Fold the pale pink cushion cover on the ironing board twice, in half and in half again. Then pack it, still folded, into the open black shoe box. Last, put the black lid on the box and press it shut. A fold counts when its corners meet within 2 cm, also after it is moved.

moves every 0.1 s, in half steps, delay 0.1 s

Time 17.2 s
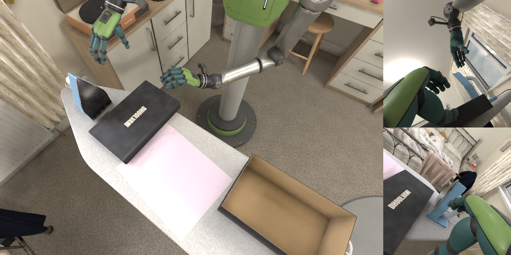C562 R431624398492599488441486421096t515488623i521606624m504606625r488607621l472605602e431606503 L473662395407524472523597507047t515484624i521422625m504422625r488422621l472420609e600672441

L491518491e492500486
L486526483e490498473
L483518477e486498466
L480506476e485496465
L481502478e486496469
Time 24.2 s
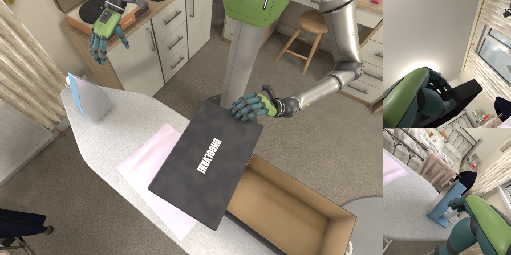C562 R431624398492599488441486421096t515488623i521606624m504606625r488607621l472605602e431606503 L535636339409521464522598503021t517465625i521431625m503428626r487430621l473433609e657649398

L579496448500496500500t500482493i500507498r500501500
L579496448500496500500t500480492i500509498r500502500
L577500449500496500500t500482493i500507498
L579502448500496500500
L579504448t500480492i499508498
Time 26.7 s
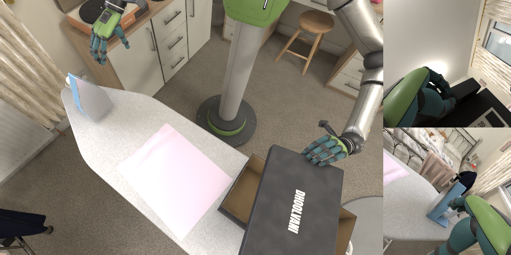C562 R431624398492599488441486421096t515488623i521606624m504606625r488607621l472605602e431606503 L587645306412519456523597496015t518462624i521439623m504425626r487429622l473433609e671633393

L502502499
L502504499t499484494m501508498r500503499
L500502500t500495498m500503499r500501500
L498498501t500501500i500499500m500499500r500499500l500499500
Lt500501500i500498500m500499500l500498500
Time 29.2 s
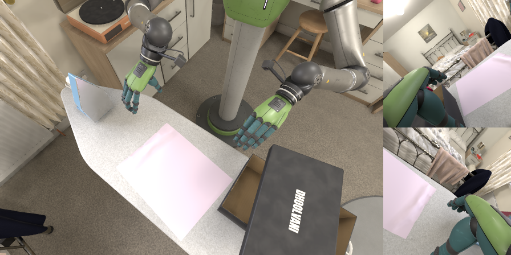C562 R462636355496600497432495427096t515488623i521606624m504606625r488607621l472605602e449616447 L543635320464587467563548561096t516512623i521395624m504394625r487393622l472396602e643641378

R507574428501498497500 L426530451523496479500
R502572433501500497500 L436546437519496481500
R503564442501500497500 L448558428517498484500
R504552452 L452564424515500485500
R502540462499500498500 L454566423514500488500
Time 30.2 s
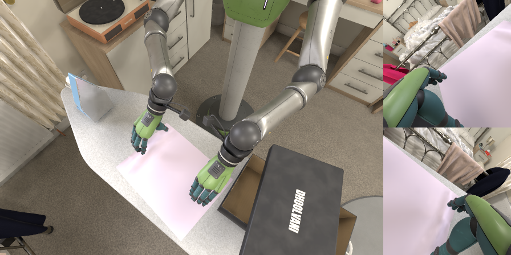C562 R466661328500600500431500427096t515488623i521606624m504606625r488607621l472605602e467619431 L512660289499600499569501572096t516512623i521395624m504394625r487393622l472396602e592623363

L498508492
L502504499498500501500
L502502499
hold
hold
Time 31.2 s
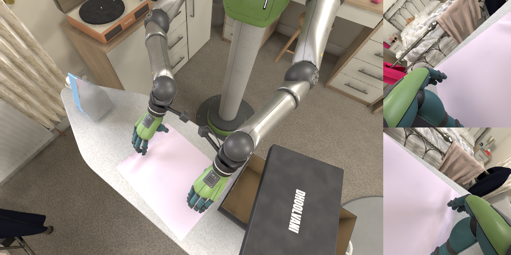C562 R466666329500600500431500427096t515488623i521606624m504606625r488607621l472605602e467621431 L510667287500600501569499573096t516512623i521395624m504394625r487393622l472396602e587622363

R500522500 L500522500
L500508500
hold
hold
hold
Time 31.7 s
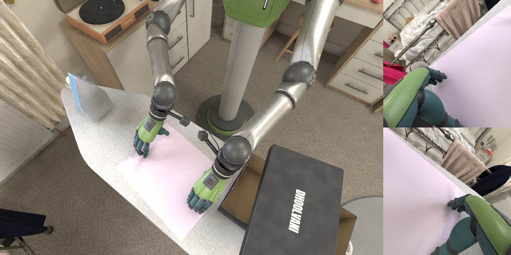C562 R465671329500600500431500427096t515488623i521606624m504606625r488607621l472605602e468622431 L510672286500600501569500573096t516512623i521395624m504394625r487393622l472396602e586623364

R500502500 L500502500
R500504500 L500504500
L500506500
R500504500
R500504500 L498504501
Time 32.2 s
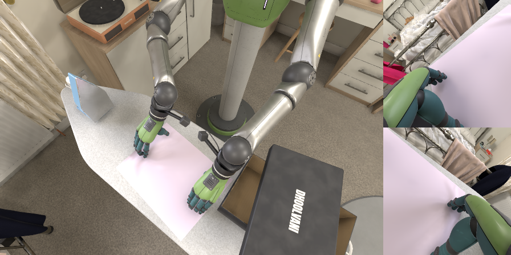C562 R465671329500600500431500427096t515488623i521606624m504606625r488607621l472605602e468622432 L510672286500600500569500573096t516512623i521395624m504394625r487393622l472396602e586623364

hold
R500504500 L500502500
hold
hold
hold
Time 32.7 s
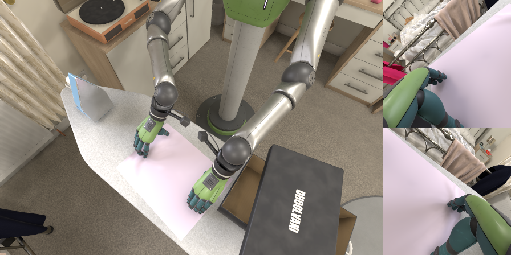C562 R465671328499600500431499427096t515488623i521606624m504606625r488607621l472605602e469623432 L510673287500600500569500573096t516512623i521395624m504394625r487393622l472396602e586623364

L500502500
hold
R500506500 L499504498
Rm501501500 L499504498
R501504502 L500504500
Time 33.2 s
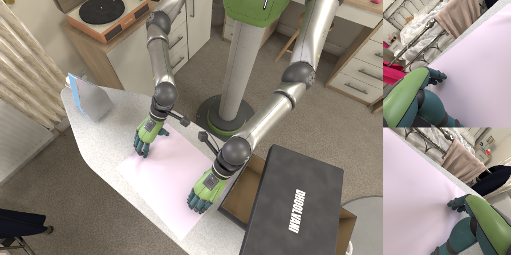C562 R465671328499600499431499427096t515488623i521606624m504606625r488607621l472605602e469623432 L510673286500600500569500573096t516512623i521395624m504394625r487393622l472396602e586623365

L500506500
R500504500
hold
hold
hold
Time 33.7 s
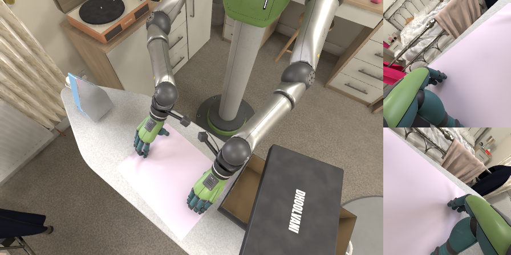C562 R465671328499600500431499427096t515488623i521606624m504607625r488607621l472605602e469623432 L510674286500600500569500573096t516512623i521395624m504394625r487393622l472396602e585623365

hold
hold
L500506500
Lm500499500
hold
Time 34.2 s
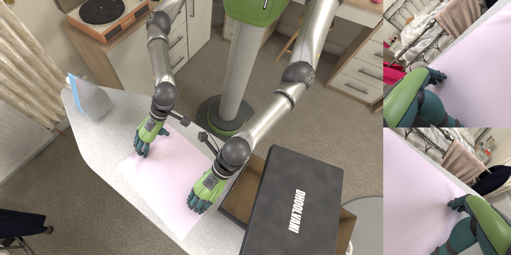C562 R465671329499600500431499427096t515488623i521606624m504607625r488607621l472605602e469623432 L510674286499600500569501573096t516512623i521395624m504394625r487393622l472396602e585623365

hold
Rm501500501
hold
hold
Rm501500500
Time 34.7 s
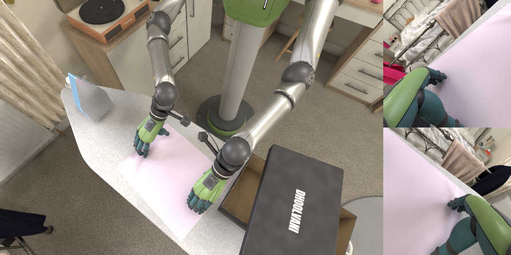C562 R465671329499600499431499427096t515488623i521606624m504607625r488607621l472605602e469623432 L510674286499600500569501573096t516512623i521395624m504394625r487393622l472396602e586623365

R500506509502498499500 L504506512502498499500
R504506525502496499500 L511506533502496499500
R506504540504494498500 L515504549501496497500m501500501
R506504545503494496500m500496501 L518504554501494497500t500501500m501501501
R506504545501494497500m499496501 L516506555502494499500m501502501
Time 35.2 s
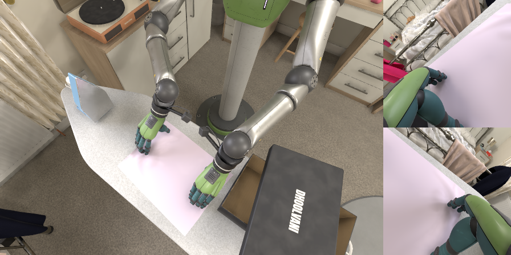C562 R466671333499600500433499426096t515488623i521606624m505609625r488607621l472605602e465625436 L512674292500600500567501574096t515512623i521395624m504391625r487393622l472396602e592629366

R506504545502494499500m499494501 L515506553504494498500m500504501
R507506546502494499500 L518506554504494498500m500505501
R507506546m499494501 L516506555502494499500m500506501
R507504546504496498500 L518506554m501507501
R506506545504494498500m498494501 L515506553504496498500
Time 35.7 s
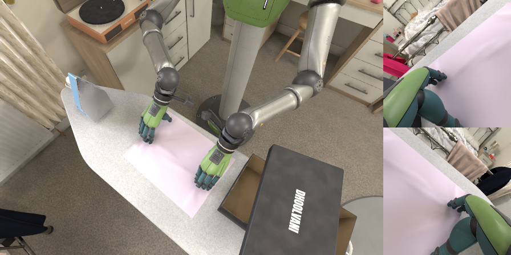C562 R468671344499600499437499422096t515488623i521606624m505609625r488607621l472605602e458629446 L516674306500600499563501578096t515512623i521395624m504390625r487393622l472396602e602639370

R506506545503494496500m498494501 L516506555504494498500m501506501
R506506545503494496500m499494501 L515508553504494498500
R505506534 L513508541504496498500m500506501
R502506517m500494502 L507506521
Rm499493502 Lm500507501
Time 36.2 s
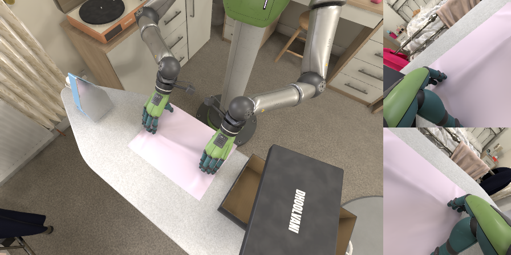C562 R470671355500600499441499419096t515488623i521606624m504607625r488607621l472605602e453631455 L519674319499600500559501581096t515512623i521395624m504392625r487393622l472396602e609645374

hold
hold
Rm500493501
hold
hold
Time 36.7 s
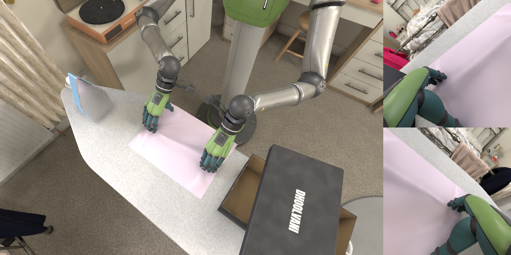C562 R470671355500600499441499419096t515488623i521606624m504607625r488607621l472605602e453631455 L519674319499600500559500581096t515512623i521395624m504393625r487393622l472396602e609645375

L505508504
L507506510503500496500m500507502
R499506503504502498500 L508506511
hold
hold
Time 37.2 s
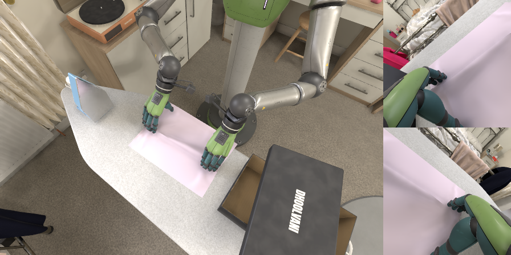C562 R470671355500600500441500419096t515488623i521606624m504606625r488607621l472605602e453631455 L520674320500600500559500581096t515513623i521395624m504394625r487393622l472396602e610645375

hold
R502480508 L505482504
R504458512 L508458507
R503462505502500499500m500501500 L505462504m500499500e512474475
Rm500505499 L501486502m500495499e521464468
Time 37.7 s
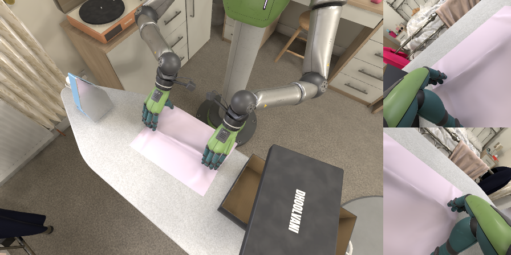C562 R470667357500600501441501419096t515488623i521606624m504601626r488607621l472605602e452630455 L521669321501600501559499581096t515513623i521395624m504400627r487393622l472396602e610644374

Lm500494499e524462469
Rm500504499 L499500503e521462471
R502496504496500505500t500510501i500496501m500495500r500495500l500497502 L503496505495500503500t500496501i500504501m500503499r500504500l500503502e527470479
R508488514486500512500t500515501i500490501m500489500r500489500l500492504 L512488509485500510500t500490501i500510501m500510499r500510500l500507504e544492497
R514480526477500517500t500516501i500488501m500488500r500487500l500491505 L523482517477500517500t500489502i500512501m500511500r500511500l500508504
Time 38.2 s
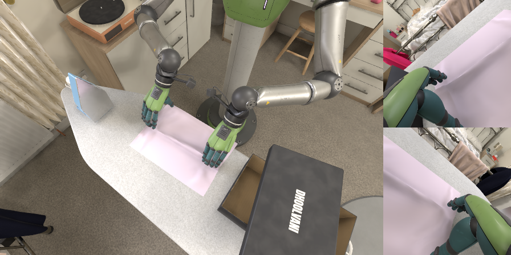C562 R471665357500600501441501419096t515488623i521606624m504606625r488607621l472605602e452629455 L521667322501600500559499581096t515513623i521395624m504394626r487393622l472396602e617635367

R521478534472500520500t499514500i500488500m500488500r500487500l501492504 L529480525473500521500t500487500i500512500m500512500r500511500l500508504
R524480540470500521500t499507500i500489500m500488500r500487500l501494503 L532478526469500523500t500488500i500511500m500512500r500511500l500509504
R524480540470500521500t500507500i500488500m500488500r500488500l501491503 L532478526468500522500t500490500i500511500m500512500r500511500
R524482540469500523500t500508500i500498500m500499500r500495500l500492502e493512538 L533480528470500521500t500498500i500499500m500502500l500508502
R521486539471500522500t500502500i500499500m500499500l500496501 L532486526471500522500t500492500i500503500m500502500r500506500l500508500
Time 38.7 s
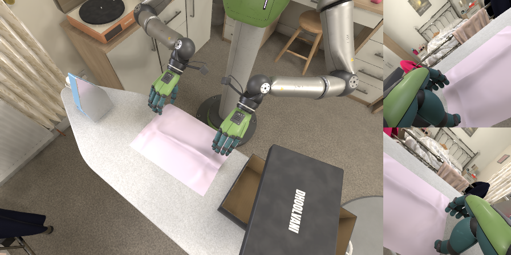C562 R475660364484596478443473422063t515509624i521587625m504587625r488587621l473593608e449634465 L527662326484596477557528577067t515494624i521413626m504412625r487411622l472408608e634639373

R521494539471500522500t500502500i500497500m500497500r500498500l500496500 L534494525469500523500t500497500i500503500m500504500r500502500l500502500
R523504538470500521500t501509500i500493500l500496500 L535504527469500523500t500497500i500504500r500503500l500502500
R523514538470500521500t500500501i500499500m500499500r500499500l500500499 L535512527471498522500i500500499m500501500l500501500e553528565
R521520539469502523500t500499500i500499500m500499500r500499500l500499500 L535518527470498521500t500489499i500504500m500501500
R519522535469502523500 L533522523468498522500t500498500i500502500
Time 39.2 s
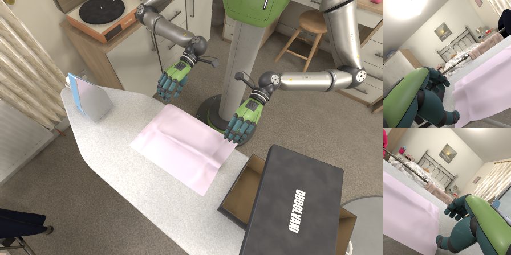C562 R481658375464579451453439436048t515518625i521580626m504581625r488581621l473583609e450639476 L537660333464579450546562563056t515489625i521418626m504419625r487419622l472416609e650646388

R517524532471500522500e513522525 L531526520469498523500t500493499i500505500m500504499e526540586
R514532526472500520500t500499500 L527534517471500522500t500504500i500499500m500501500e514536581
R513548520472500520500 L520550512472500520500i500499500e503530564
R510560515474500519500 L514564509474498519500e493520533
R505562509477500517500 L506564506475498518500e484514509
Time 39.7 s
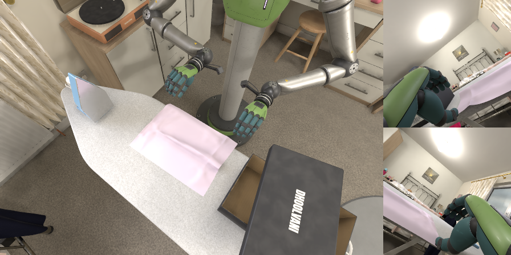C562 R485665382450554433468416457052t515513624i521580626m504581625r488581621l473583610e454646482 L544668339450554432532584544050t515485624i521420625m504420625r487419622l472417609e656655408

R502554504481500515500 L503552505480500513500e479512500
R503532501489500508500 L499528503489502508500
L498510501
hold
hold
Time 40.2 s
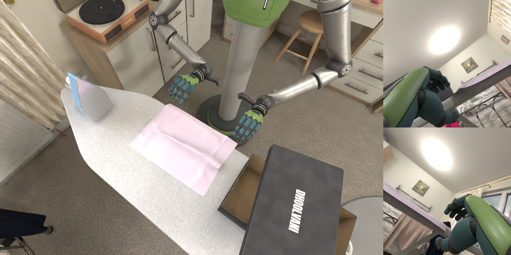C562 R486675383445538426477408469052t515513624i521580626m504581625r488581621l473583610e460651482 L544678340445539426523592531052t515486624i521420625m504420625r487419622l472417609e653657409

hold
R496500497 L498500496
R485504481 L487504480
R473506462 L474506464
R469506455 L470508457
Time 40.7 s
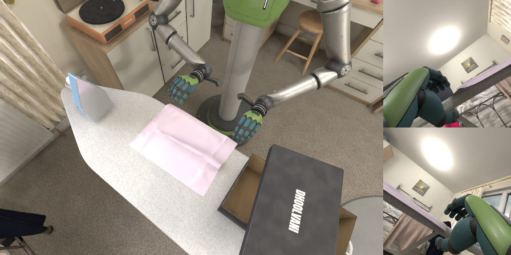C562 R485676382445539426477408469052t515513625i521580626m504581625r488581621l473583610e460651481 L544678339446539426523592531052t515486624i521420625m504420625r487419622l472417609e652658408

R475502461t500503500i500497500m500497500r500497500l500499500 L473504462t500497500i500503500m500503500r500503500l500503500
R486488478t500505500i500495500m500495500r500495500l500497500 L484486479t500495500i500505500m500505500r500505500l500505500
R496470493i500495500m500495500l500497500 L497470495i500505500r500505500
R502466504t500504500i500495500m500495500r500495500l500497500e484486500 L505466504t500496500i500505500m500505500r500506500l500505500
R504472507t500504500i500494500m500495500r500495500l500497500 L506472506t500496500i500505500m500505500r500506500l500505500
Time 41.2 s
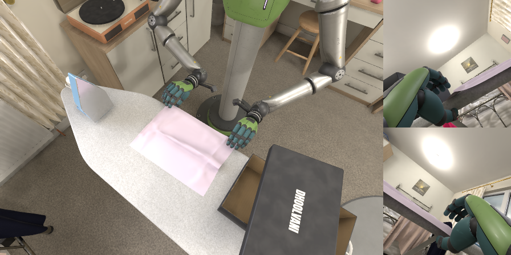C562 R479674374445539426477408469044t515517625i521576626m504576625r488577621l473580610e459649478 L538676331446539426523592531044t515483624i521424625m504424625r487423622l473421609e646659404

R503484505t500504500i500494500m500495500r500495500l500497500 L503484505i500505500m500505500r500506500l500505500
R502494504t500504500i500494500m500495500r500495500l500497500 Lt500496500i500505500m500505500r500506500l500505500
R501504502t500505500i500494500m500495500r500495500l500497500 L500502500t500496500i500505500m500505500r500506500l500505500
R501508502t500505500i500494500m500495500r500495500l500496500 L501508502t500496500i500505500m500505500r500506500l500505500
R504512503t500505500i500494500m500495500r500495500 L503512505t500496500i500506500m500505500r500506500l500505500
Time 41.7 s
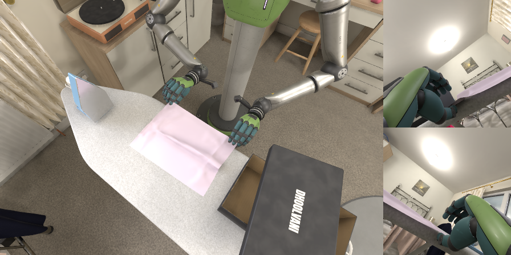C562 R480670375445539426477408469030t515523625i521567626m504569625r488569621l473576610e457648478 L538673331446539426523592531031t515477624i521431626m504431625r487433622l473429609e648658405

R506514506t500505500i500494500m500495500r500495500l500496500 L506514506t500496500i500506500m500505500r500506499l500505500
R505510504t500505500i500494500m500495500r500495500l500496500 L502510504t500496500i500506500m500505500r500506499l500505500
R501506502t500505500i500494500m500495500r500495500l500496500 L501506502t500495500i500506500m500505500r500506500l500505500
Rt500505500i500494500m500495500r500495500l500495500 Lt500495500i500506500m500505500r500505500l500505500
Rt500505500i500494500m500495500r500495500l500495500 Lt500495500i500506500m500505500r500505500l500505500
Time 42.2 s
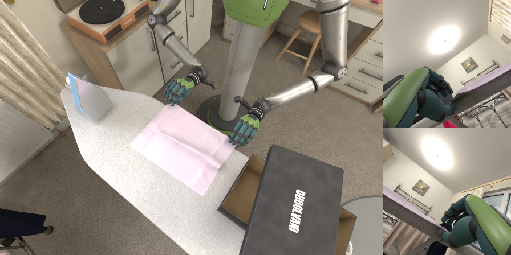C562 R480673376445539426477408469014t515530625i521558626m504561625r488561622l472570610e458649479 L539675332445539426523592531017t515472624i521440626m504439625r487442621l473437609e648658405

Rt500505500i500494500m500495500r500495500l500494500 Lt500495500i500506500m500505500r500505500l500505500
Rt499505500m500495500r500495500l500494500 Lt500495500i500506500m500505500r500504500l500505500
Rt499505500m500495500r500495500l500494500 Lt499495500m500505500l500505500
Rt500506500m500495500r500496500l500494500 Lt499495500m500504500l500504500
Rt500506500i500496499m500494500r500495500l500494500 Lt500495500m500503500r500501500l500503500
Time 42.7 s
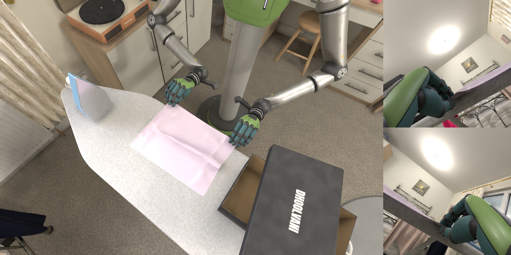C562 R480673376445539426477408469000t515537625i521551626m504553626r488554622l472561610e458649479 L539675332446539426523592531001t515464624i521449626m504447626r487449622l473444609e648658405

Rt500507500m500495500r500495500l500494500 Lt500495500i500504499m500505500r500504500l500505500
Rt500507499l500494500 Lt500494500
Rt501506498m500498499l501493499 Lt500493499
Rt501513496i499491497m501495498 Lt501493498i499504499m500502499
Rt502519494i499488496m501494497 Lt501487495i499508497m500504497l500501500
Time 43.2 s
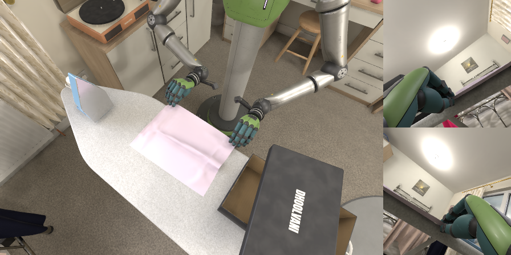C562 R480673376445539426477408469000t515540626i521551626m504549626r488548622l472552610e458649479 L539675332446539426523592531000t514462626i522450626m504451627r487452622l473450609e648658405

Rt502521493i499488495 Lt502482493i499511496m500505497
Rm500494497 Lt502481493m500505497
hold
hold
hold
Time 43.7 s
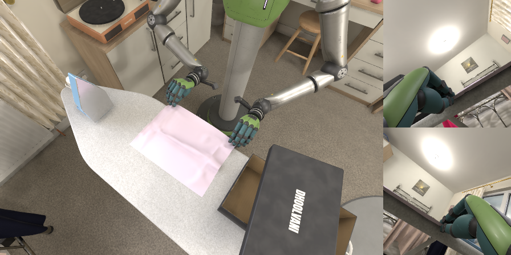C562 R480673376445539426477408469000t515540626i522549625m504548626r488547622l473549609e458649479 L539675332446539426523592531000t514459625i523451625m504452626r487453622l473451609e648658405

hold
hold
hold
hold
R497474495511500492500 L499476494513498491500
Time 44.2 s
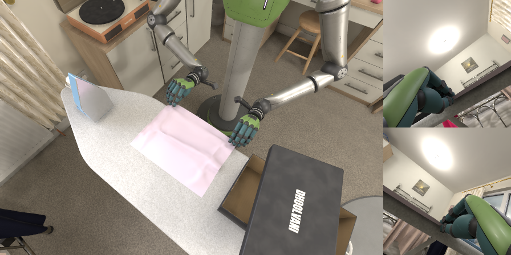C562 R480673376445539426477408469000t514540626i522549625m503548626r488547622l473549609e458649479 L539675332446539426523592531000t514459625i523451625m504452626r487453622l473451609e648658405

R495448491523500483500 L497450490525498482500
R493436492526500481500e466466500 L493434495525502482500
R494440494525498482500e469466494 L492436498523502483500e516470453
R495436491525498482500e474468489 L493436495525502482500e519444417
R495432491528500480500e477468483 L493436495529502478500
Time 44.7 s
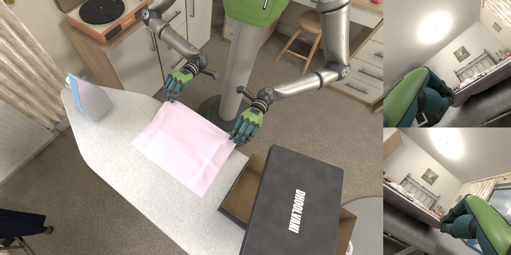C562 R479661374452558434466418454000t514541626i522549625m503548626r488547622l473549609e452643479 L538664331452557433533582546000t514459625i523451625m504452626r487453622l473451609e650656403

R495432491530500479500e479466473 L494438494531502477500
R493436492529500478500e481464469 L494440497531502477500
R493434492529500478500e485462463 L494438497531500477500
R495430491530500479500e488460457 L494434494532500478500
R495428491530500479500e490458451 L494432494532502478500
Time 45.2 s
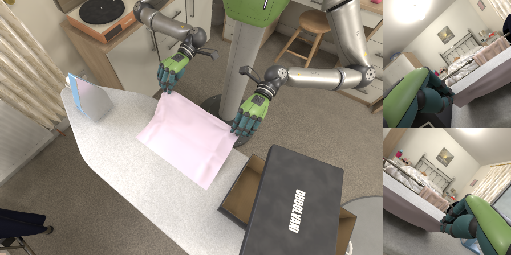C562 R478644373465581453452441435000t514541626i522549625m503548626r488547622l473549609e447634472 L537647329466580452548559565000t514458624i523451625m504451626r487453622l473451609e650638379

R497438495529500478500e493458454 L496440497530502479500
R499438498529500478500 L498438501529500478500
R504432503530498479500 L501434506529500478500
R508428511530500479500 L508430511530502479500
R515428519529500478500e498438451 L513428520530502479500e460436460
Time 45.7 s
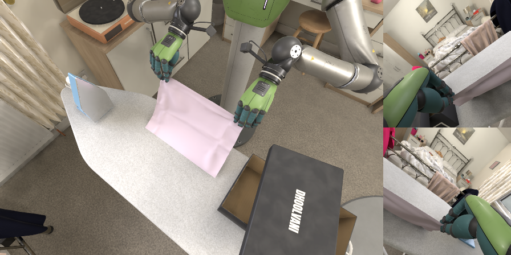C562 R479627373483596477444471423000t514541626i522549625m503548626r488547622l473549609e445623459 L537629330483596476556529577000t513457624i523451625m503451626r487453622l473451609e638624364

R516438521528500480500e489426463 L517438523527500479500e466438466
R513446520525500482500e489428472 L516448521525500482500
R512462514518500488500e493450483 L510464515518500488500
L506484506508500493500
R501498502
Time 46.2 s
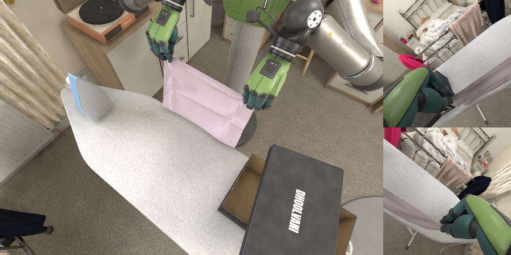C562 R483611378499600499441499419000t514541626i522549625m503548627r488547622l473549609e444606449 L541614336499600499559501581000t513457624i523451625m503451626r487453622l473451609e630611356

hold
hold
hold
hold
hold
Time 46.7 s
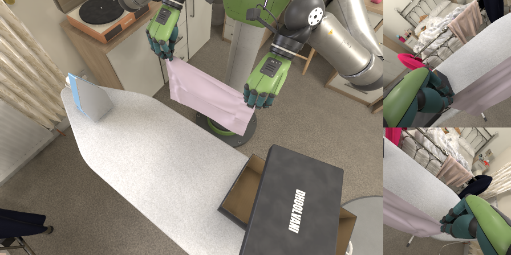C562 R483611379500600500441500419000t514541626i522549625m503548627r488547622l473549609e444606449 L542613336500600500559500580000t513457624i523451625m503451626r487453622l473451609e629610356

hold
hold
hold
hold
hold
